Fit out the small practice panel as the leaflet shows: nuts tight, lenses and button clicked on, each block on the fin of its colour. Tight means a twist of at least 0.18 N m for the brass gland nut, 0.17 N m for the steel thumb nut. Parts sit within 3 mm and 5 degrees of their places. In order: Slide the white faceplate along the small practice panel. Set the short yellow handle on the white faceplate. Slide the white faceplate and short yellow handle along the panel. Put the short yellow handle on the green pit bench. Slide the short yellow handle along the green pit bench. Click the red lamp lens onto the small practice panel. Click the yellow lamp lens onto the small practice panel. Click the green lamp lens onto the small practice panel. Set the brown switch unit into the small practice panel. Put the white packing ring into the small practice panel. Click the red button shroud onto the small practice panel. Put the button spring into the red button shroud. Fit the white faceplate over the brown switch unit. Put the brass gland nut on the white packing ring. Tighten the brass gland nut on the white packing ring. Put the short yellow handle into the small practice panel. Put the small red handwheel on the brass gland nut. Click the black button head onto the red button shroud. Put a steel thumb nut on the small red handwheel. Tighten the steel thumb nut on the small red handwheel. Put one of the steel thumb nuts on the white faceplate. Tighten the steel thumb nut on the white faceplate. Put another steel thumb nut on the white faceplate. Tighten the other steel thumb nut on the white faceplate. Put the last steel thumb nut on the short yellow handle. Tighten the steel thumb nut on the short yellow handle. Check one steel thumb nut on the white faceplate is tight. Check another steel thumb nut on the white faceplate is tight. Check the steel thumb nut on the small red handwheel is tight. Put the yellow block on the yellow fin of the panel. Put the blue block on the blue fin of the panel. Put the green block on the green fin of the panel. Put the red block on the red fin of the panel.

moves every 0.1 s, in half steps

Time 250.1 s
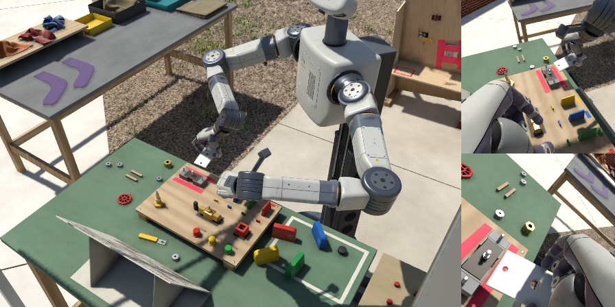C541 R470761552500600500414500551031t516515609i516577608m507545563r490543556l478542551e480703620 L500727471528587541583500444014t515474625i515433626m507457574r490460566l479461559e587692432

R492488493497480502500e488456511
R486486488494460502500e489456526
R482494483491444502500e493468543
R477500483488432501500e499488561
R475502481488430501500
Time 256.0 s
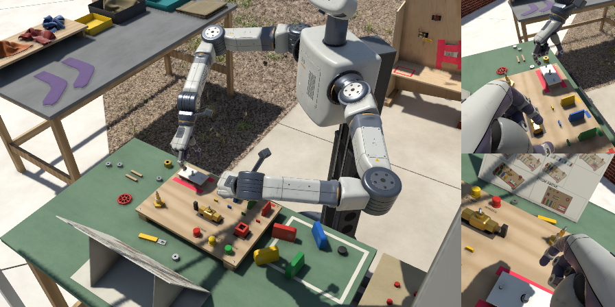C541 R456758538525596485445501416042t515508618i515587619m506543574r490540566l479539559e478687641 L500727471528587541583500444014t515474625i515433626m507457574r490460566l479461559e587692432

B502497517
B505494530
B507491544
B508489555
L500500500 B509487564
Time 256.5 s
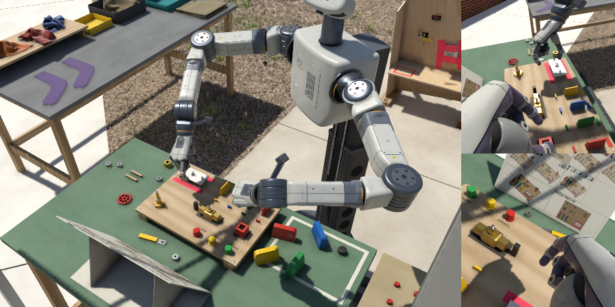C541 R459759522527596489457501410042t515508618i515587619m506543574r490540566l479539559e468687630 L512728462522587545590500457014t515474625i515433626m507457574r490460566l479461559e600692435

B510485571
B511483577
B510482581
B508481581
R501500502500500500500 B507481580
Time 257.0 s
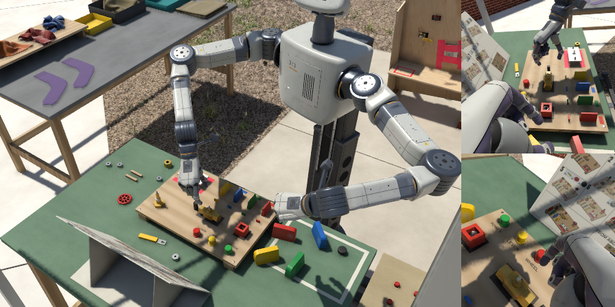C541 R471759494529596497484502401042t515508618i515587619m506543574r490540566l479539559e451687601 L538728451508587549599500483014t515474625i515433626m507457574r490460566l479461559e630692448

B506481578
B504482571
B503484563
B503487555
B501490544
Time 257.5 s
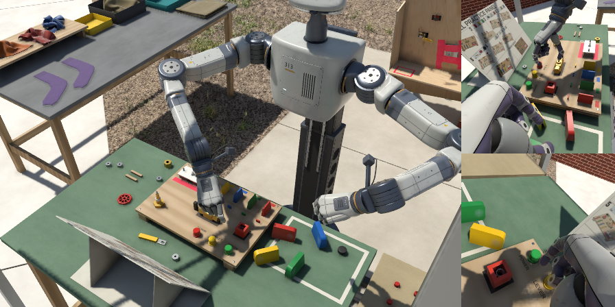C541 R487759476529596504507502400042t515508618i515587619m506543574r490540566l479539559e443687573 L563727450497587549600500506014t515474625i515433626m507457574r490460566l479461559e654692469

R499500498 B500492531
B500495518
hold
hold
hold
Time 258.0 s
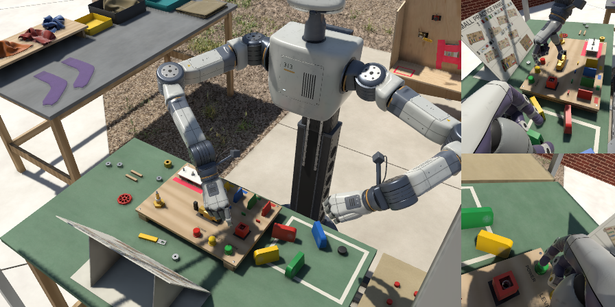C541 R491759473528596505511502401042t515508618i515587619m506543574r490540566l479539559e442687566 L568727450495587549599500511014t515474625i515433626m507457574r490460566l479461559e660692476

hold
hold
hold
hold
hold
hold
